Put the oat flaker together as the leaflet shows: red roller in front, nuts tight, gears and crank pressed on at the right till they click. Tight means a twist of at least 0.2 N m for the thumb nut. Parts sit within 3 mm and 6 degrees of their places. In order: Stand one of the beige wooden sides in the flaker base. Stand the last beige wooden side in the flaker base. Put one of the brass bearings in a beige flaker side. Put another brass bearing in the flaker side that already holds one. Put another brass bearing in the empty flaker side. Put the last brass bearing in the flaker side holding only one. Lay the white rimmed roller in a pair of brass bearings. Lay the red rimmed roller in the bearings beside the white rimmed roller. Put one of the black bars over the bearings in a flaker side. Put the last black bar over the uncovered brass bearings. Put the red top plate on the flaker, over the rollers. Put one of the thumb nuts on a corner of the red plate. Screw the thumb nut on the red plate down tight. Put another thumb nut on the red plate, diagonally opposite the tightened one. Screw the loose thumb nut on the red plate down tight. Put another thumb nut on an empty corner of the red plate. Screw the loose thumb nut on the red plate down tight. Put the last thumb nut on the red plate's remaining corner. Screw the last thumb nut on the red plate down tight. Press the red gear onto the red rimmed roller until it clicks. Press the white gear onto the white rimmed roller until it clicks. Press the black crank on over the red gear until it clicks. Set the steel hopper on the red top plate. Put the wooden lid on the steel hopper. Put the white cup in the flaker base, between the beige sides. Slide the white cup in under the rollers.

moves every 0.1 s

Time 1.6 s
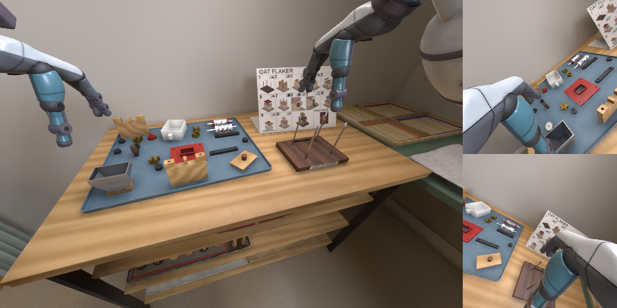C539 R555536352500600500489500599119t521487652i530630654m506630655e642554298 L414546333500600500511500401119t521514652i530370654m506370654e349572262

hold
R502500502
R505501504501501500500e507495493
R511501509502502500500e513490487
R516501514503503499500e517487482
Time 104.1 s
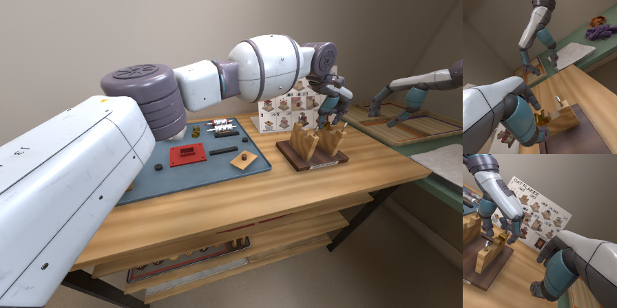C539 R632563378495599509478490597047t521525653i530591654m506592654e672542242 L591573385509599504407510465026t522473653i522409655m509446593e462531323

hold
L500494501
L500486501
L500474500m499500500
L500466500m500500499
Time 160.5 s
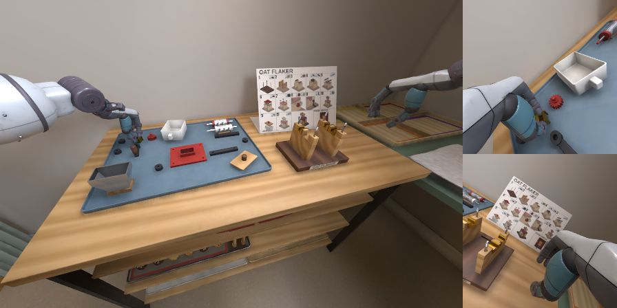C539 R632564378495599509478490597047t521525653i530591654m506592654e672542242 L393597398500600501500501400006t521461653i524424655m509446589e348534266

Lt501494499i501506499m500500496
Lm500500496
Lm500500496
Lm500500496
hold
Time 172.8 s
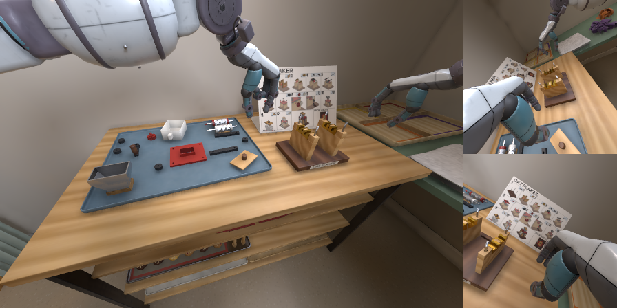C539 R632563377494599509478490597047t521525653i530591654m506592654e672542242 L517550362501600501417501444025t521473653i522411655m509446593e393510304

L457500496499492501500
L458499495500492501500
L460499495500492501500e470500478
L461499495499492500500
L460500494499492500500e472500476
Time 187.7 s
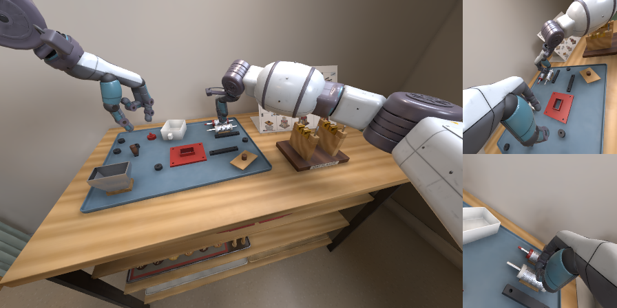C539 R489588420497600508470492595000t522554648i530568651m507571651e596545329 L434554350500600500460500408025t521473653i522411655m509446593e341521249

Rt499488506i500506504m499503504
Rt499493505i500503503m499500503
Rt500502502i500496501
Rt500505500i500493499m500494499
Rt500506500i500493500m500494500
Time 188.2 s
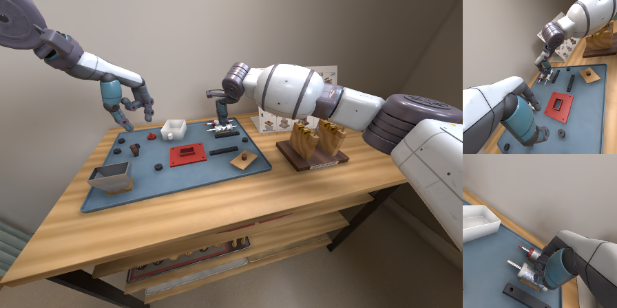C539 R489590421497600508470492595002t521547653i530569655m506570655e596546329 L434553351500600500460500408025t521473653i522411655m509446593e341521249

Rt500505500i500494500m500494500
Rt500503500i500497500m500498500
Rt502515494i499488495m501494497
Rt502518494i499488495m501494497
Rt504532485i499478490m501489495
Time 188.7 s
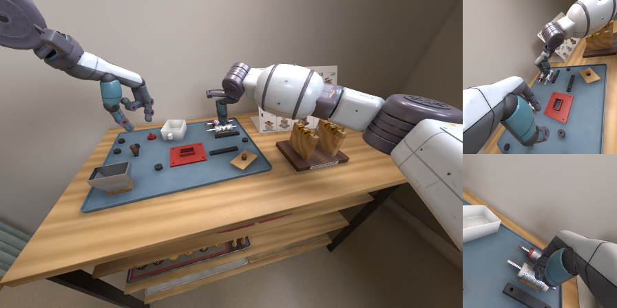C539 R489590421497600508470492595000t521553653i529565655m506563653e596546329 L434554351500600500460500408025t521473653i522411655m509446593e341521249

Rt505533485i499477489
Rt505526488i500482491m500495497
Rt503504497i500499498m500509501
Rt501481501i499516500m500517501
Rt500474502i497522501m500523502
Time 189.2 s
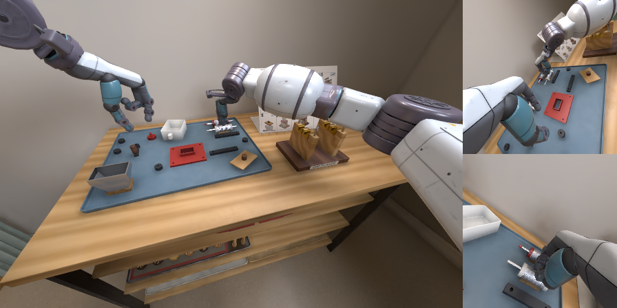C539 R489590421497600508470492595005t522547652i531572654m506574654e596546329 L434554351500600500460500408025t521473653i522411655m509446593e341521249

Rt500475502i499518501
Rt500487500i499510500
Rm500503500
Rt500499500
Ri500501500
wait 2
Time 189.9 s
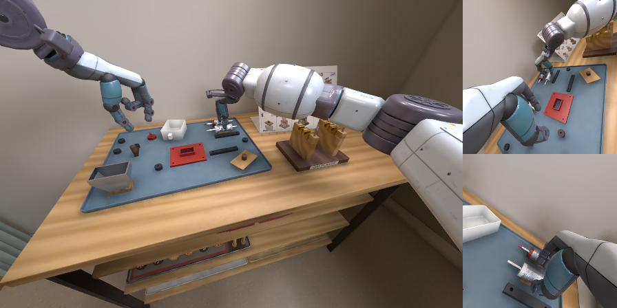C539 R489590421497600508470492595039t521528653i530587655m506587655e596546329 L434553351500600500460500408025t521473653i522411655m509446593e341521249

hold
R500501500
R500502500
R499504501
R498505501499500500500
R498506500
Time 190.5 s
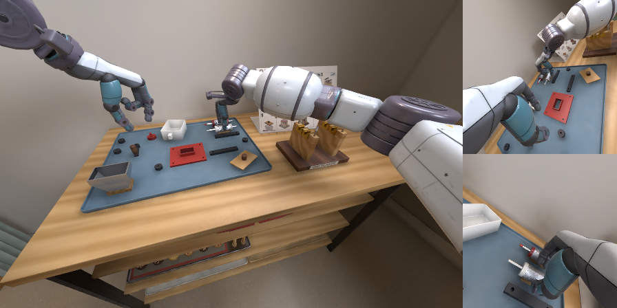C539 R489591421497600507470493595039t521528653i530587655m506587655e596547329 L434554351500600500460500408025t521473653i522411655m509446593e341521249

R499505500
R500505500
R500505500
R500506500
R500506501
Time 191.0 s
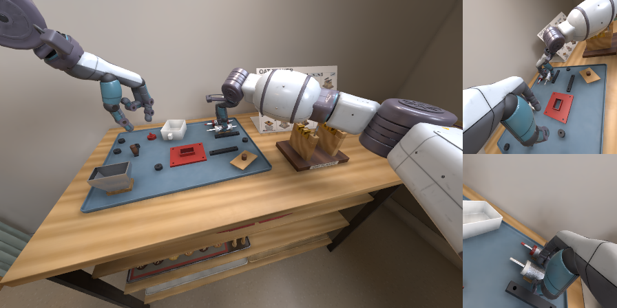C539 R489594421497600507470493595039t521528653i530587655m506587655e596548329 L434553351500600500460500408025t521473653i522411655m509446593e341521249

R500507501
R500506501
R500506500500500499500
R500505500e500498500
R500505501m500502500
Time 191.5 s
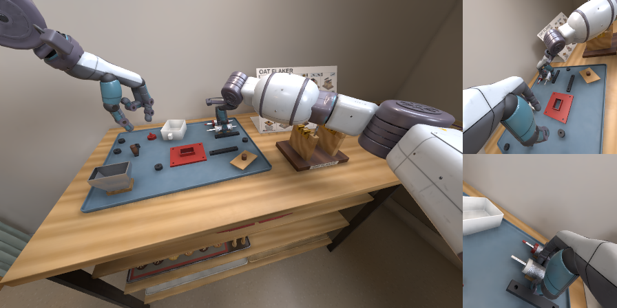C539 R489596421498600508470492595038t521528653i530587655m506585654e595549329 L434553351500600500460500408025t521473653i522411655m509446593e341521249

R501504501
Rm499504501
hold
Rm499504501
Rm499505501
hold
hold
Rm500506502
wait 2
Rt500501500i500499500m500502501
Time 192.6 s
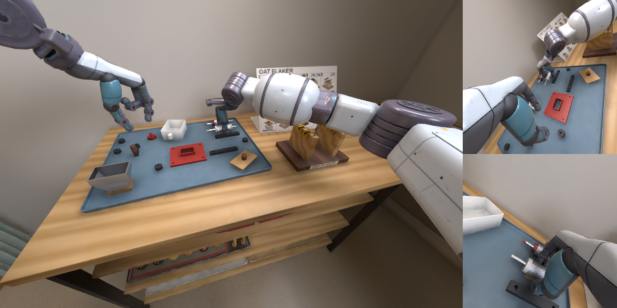C539 R489597421498600508470492595038t521528653i530587655m506586655e596549329 L434553351500600500460500408025t521473653i522411655m509446593e341521249

hold
R500503501m500501500
R500503500t500504500i500498500m500499500
Rt500508498i500495499m500498499
R500503500t500501500i500499500m500501500
Rm500501500
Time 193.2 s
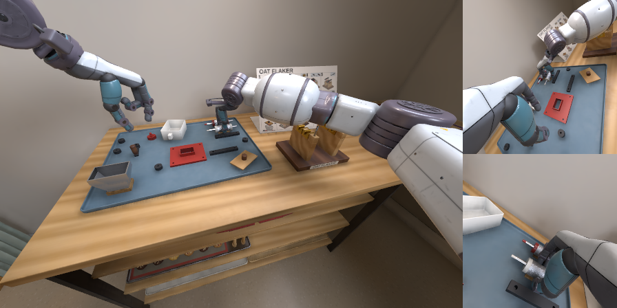C539 R489597421498600508470492595032t522532653i530584654m506584654e596549329 L434553351500600500460500408025t521473653i522411655m509446593e341521249

Rt500498501
Rm500501501
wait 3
Rt500501499
R500503500500499501500
R500503499501499501500t500501500
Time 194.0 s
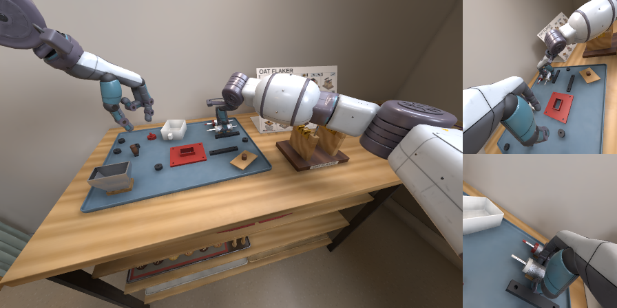C539 R489597421497600509470491595034t522531653i530585655m506585655e596549329 L434553351500600500460500408025t521473653i522411655m509446593e341521249

R500503498503500501500
R500502498504500501500t500499500m500499500
R500502499504500501500t500501500i500499500
Ri500498500
Rm500498499
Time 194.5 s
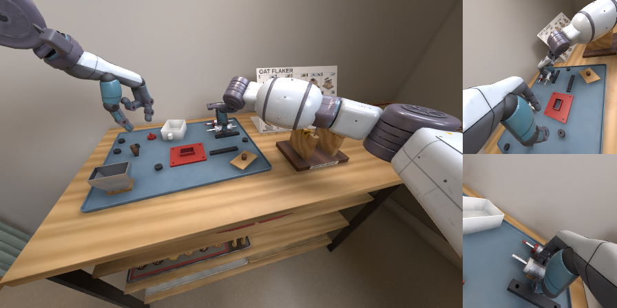C539 R489597420496599514470486594034t521531653i530585655m506585655e598551328 L434553351500600500460500408025t521473653i522411655m509446593e341521249

R500502500i500497500
Rm500497499
hold
Rt500502500i500497499
Rm500497499
Ri500497499
Rt501502500
Rt500504500i500498500m500498500
Rt500506500i500499500m500499500
Rt500502499i500498499
R501502500t501509497i500492498m500495498
Rt502516495i500487496m500492497
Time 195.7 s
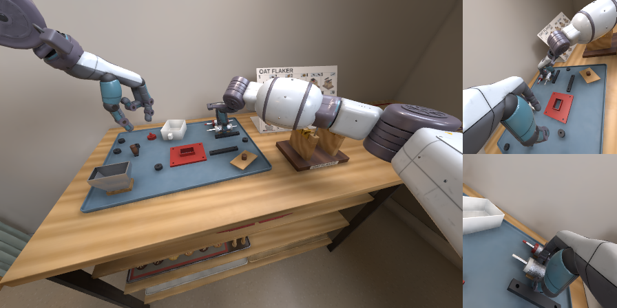C539 R489597420496599514470486594031t521534653i530585654m505585655e598551328 L434553350500600500460500408025t521473653i522411655m509446593e341521249

Rt502521494i500485496m501491497
Rt502520495
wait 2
R500500500
R500499500
R500497499
R500495499
R500492499
R499489500
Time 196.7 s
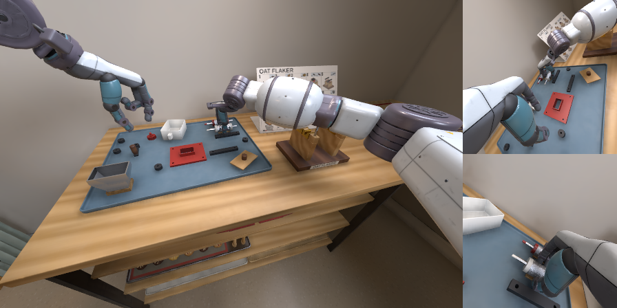C539 R489596420496599514470486594029t521534653i530583654m506584654e599550328 L434553350500600500460500408025t521473653i522411655m509446593e341521249

R500488500
R500489500
R500488499
R500488499
R500490499e501493500
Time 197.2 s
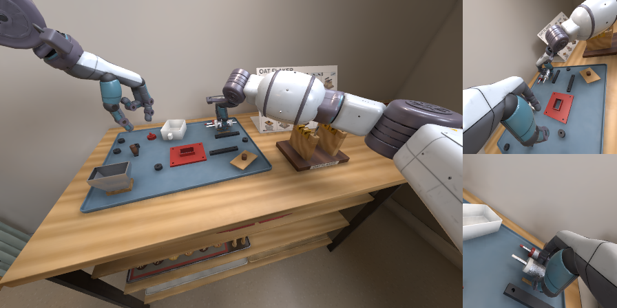C539 R489591420496599514470486594029t521534653i530583654m506584654e599549328 L434553350500600500460500408025t521473653i522411655m509446593e341521249

R500492500
R500493500
hold
R500497499
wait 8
R500497499
hold
hold
hold
R500497499t503525493i499485496m500491497
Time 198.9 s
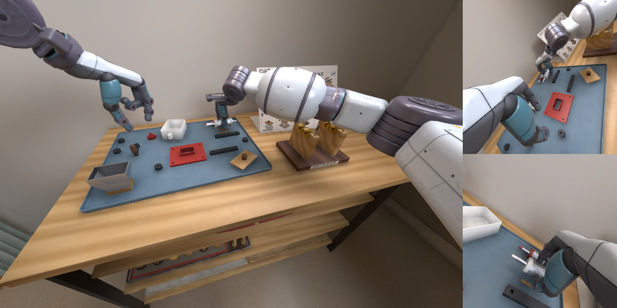C539 R489589420496599514470486594029t521534653i530583654m506584654e599547328 L434553350500600500460500408025t521473653i522411655m509446593e341521249

R500496499t504533489i499479494m500489496
R500494499t504534488m500488496
R500493500t504535488i500477493m500487496
R500494499
R500496499t504535487
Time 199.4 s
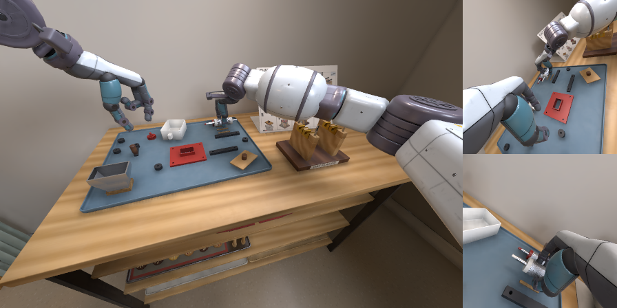C539 R489588420496599514470486594028t522534653i530583654m506583655e599546328 L434553350500600500460500408025t521473653i522411655m509446593e341521249

Ri499478493
hold
hold
hold
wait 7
R500494499500499500500
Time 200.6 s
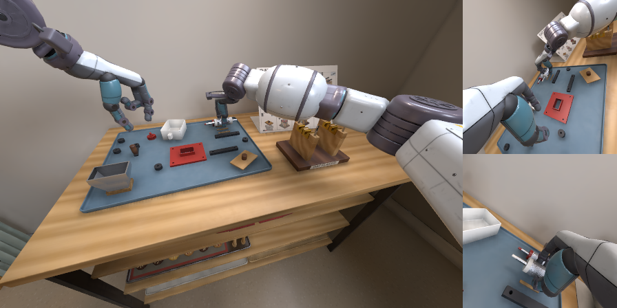C539 R489588420496599514470486594028t522534653i530583655m506583655e599546328 L434553350500600500460500408025t521473653i522411655m509446593e341521249

R500490499500498500500
R501483498499496500500
R501479498498495499500
R502474498498494499500e501485499
R503472497497492499500
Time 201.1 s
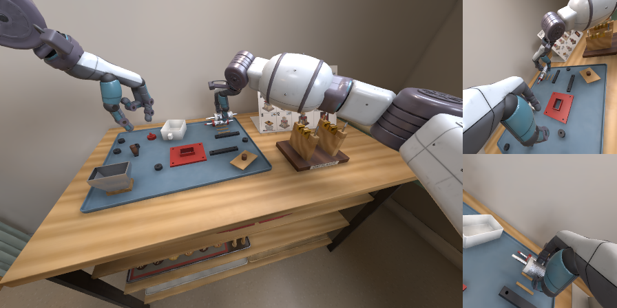C539 R489579419496599511462489592028t522534653i530583655m506583655e599543328 L434554351500600500460500408025t521473653i522411655m509446593e341521249

R504474496497491499500
R503480495497490499500
R504483496498489499500
R505484495499488499500
R507485493499487499500e507495497
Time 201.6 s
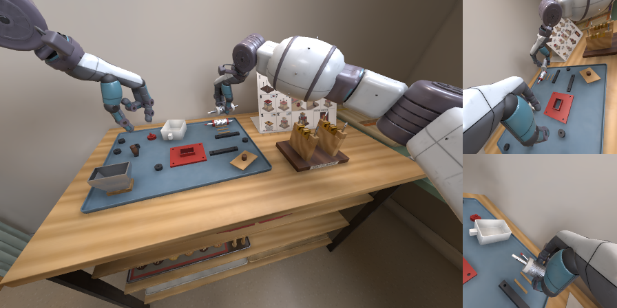C539 R492570416497600506444493582028t522534653i530583655m506583655e601539327 L434554351500600500460500408025t521473653i522411655m509446593e341521249

R508486493499487499500
R508486493499487499500
R508487493499487499500
R509488494499488499500
R511489493498488499500
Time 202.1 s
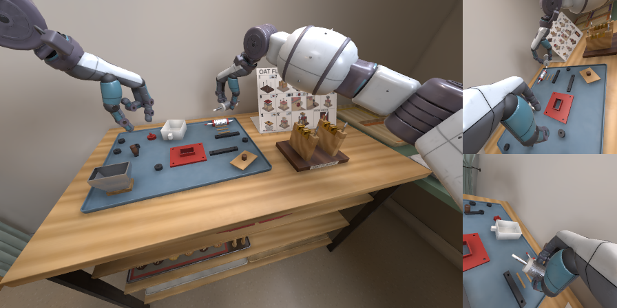C539 R496565413498600504426495567028t522534653i530583655m506583655e604538326 L434554351500600500460500408025t521473653i522411655m509446593e341521249

R512489494498487499500e504498498
R513490494499487499500
R513490494499487499500
R512490493499488499500
R512491493498488499500
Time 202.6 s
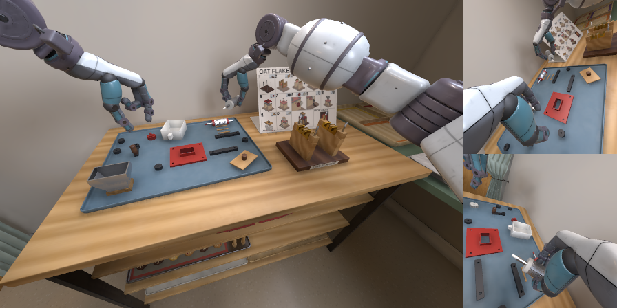C539 R503560410499600502412498548028t522534653i530583655m506583655e606538325 L434554350500600500460500408025t521473653i522411655m509446593e341521249

R512491493498487499500
R512491493499487499500e500497500
R512492493499487498500
R511491493499487498500
R511491494499488498500
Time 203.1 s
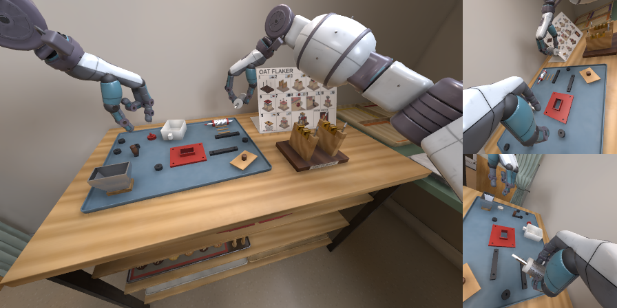C539 R509557406501600500403500525028t522534653i530583655m506583655e607539325 L434554351500600500460500408025t521473653i522411655m509446593e341521249

R512492494500488498500
R512492494500487498500
R513493494500487498500e499495500
R513493493500488498500t503535488m501488495
R513493493500488498500
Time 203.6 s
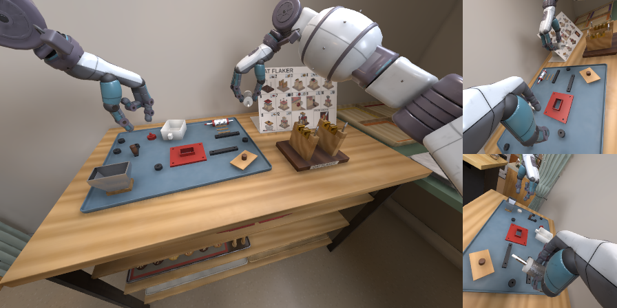C539 R516554403504600502400504503028t522534653i530583655m506583655e607537324 L434554350500600500460500408025t521473653i522411655m509446593e341521249

R513493494500487498500
R514493494500487498500
R515493493500487498500
R515492492500488497500
R515493493500488497500
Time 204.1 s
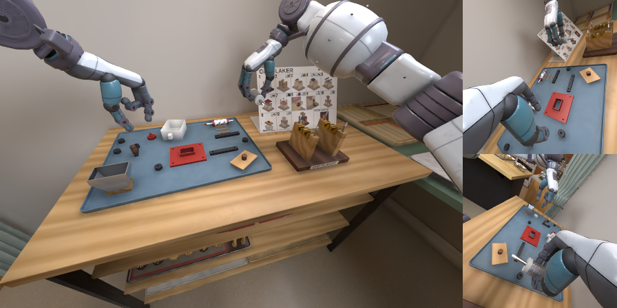C539 R524551400506600504402507479028t522534653i530583655m506583655e606536324 L434554350500600500460500408025t521473653i522411655m509446593e341521249

R515493493500487498500e499493500
R515494494500487498500
R515495494500487497500
R513495493500488498500
R508496496500493499500
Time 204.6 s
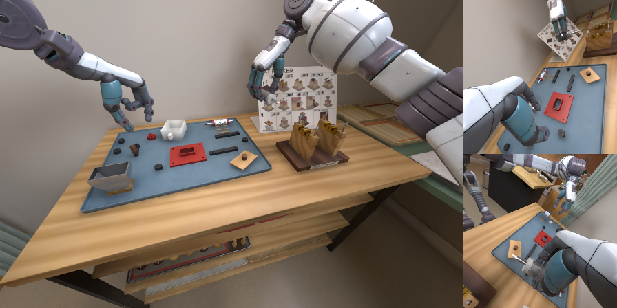C539 R532550397508600506410510458028t522534653i530583655m506583655e606534324 L434554351500600500460500408025t521473653i522411655m509446593e341521249

R504497498
hold
R499498500500500499500
R500497499500499499500
R506496497500495499500
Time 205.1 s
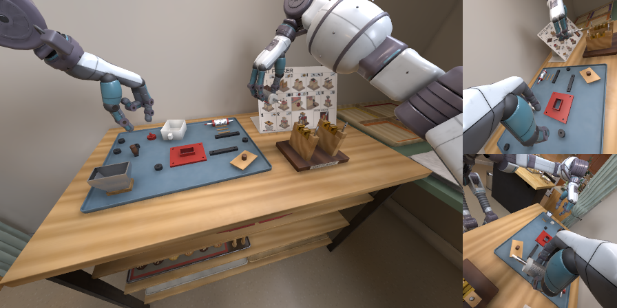C539 R533550397509599506411511456028t522534653i530583655m506583655e606534324 L434554351500600500460500408025t521473653i522411655m509446593e341521249

R512495494500490499500
R516495493500488498500e503495497
R516496493500487498500e505489495
R515496493500487498500e506485495 Le500499500
R514496493501487498500e506483495
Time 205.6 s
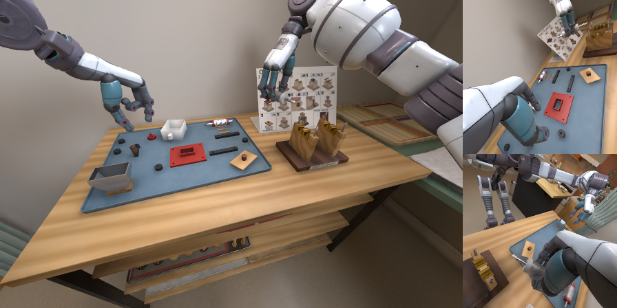C539 R541548394510599509423513437028t522534653i530583655m506583655e608530323 L434554351500600500460500408025t521473653i522411655m509446593e341520249

R515498493502488497500e509484493 Le500500500
R515497494503488498500e510483492
R515499493504488498500e512484492
R515498492504488498500e514484489 Le500500500
R517498491504489498500e514485489
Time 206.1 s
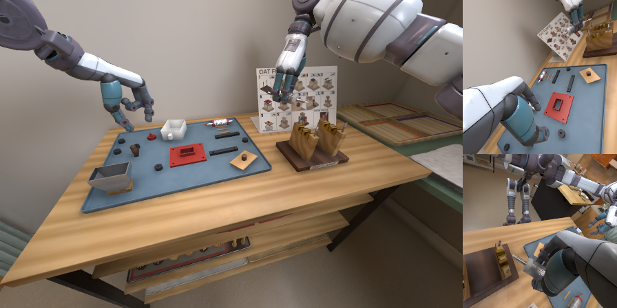C539 R549549390511598518439521423028t522534653i530583655m506583655e614522319 L434554351500600500460500408025t521473653i522411655m509446593e341520249

R517499490504488498500e515489488
R517499491504488498500e515490488
R516500491504488498500e515489487 Le500500500
R517500491504488498500
R518501491504488498500
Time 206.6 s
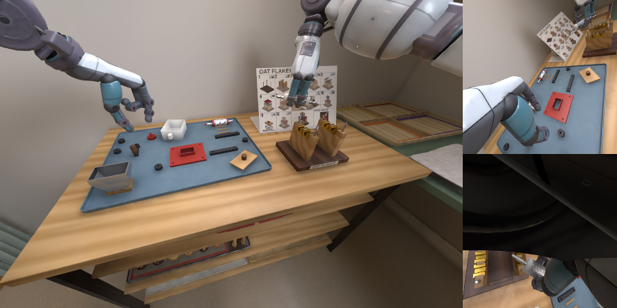C539 R558550386509596528459529414028t522535653i530583655m506584655e622518312 L434554350500600500460500408025t521473653i522411655m509446593e341521249

R517498492504489498500
R516501491504489498500e514499489
R516501491504488498500
R516501492504488498500e514494487
R515501493504488498500e514490485
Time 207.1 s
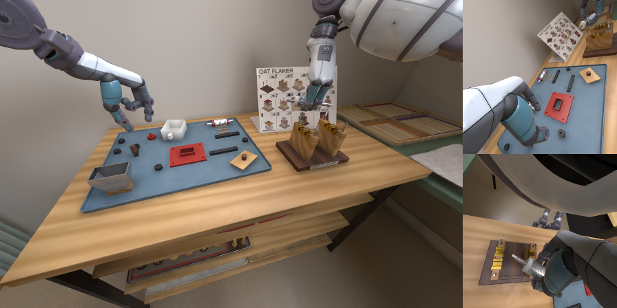C539 R567552383505593537479537410028t522535653i530583655m506584655e630518306 L434554351500600500460500408025t521473653i522411655m509446593e341521249

R515501493504488498500
R514502493504488498500
R512501495504488498500
R511503497504488498500e511501489
R511504498504489498500
